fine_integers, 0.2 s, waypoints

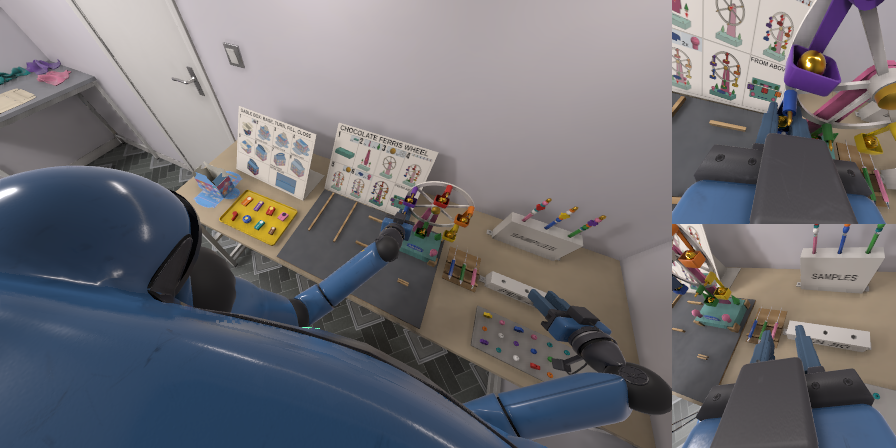R 480 -393 218, 80 28 -53, 33 -94 0, 33. L 627 14 161, 93 -7 -37, -2 -99 14, 19. Base. Camera 93 31 823, 49 24 -84, 44 -90 0
48027,-39263,21833,-25760,-4443,-14268,3267,62674,1412,16122,25002,936,16859,1929,0,0,0

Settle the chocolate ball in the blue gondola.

48027,-39262,21833,-25760,-4443,-14269,3267,62666,1404,16134,24997,943,16853,1706,10,-2,-1
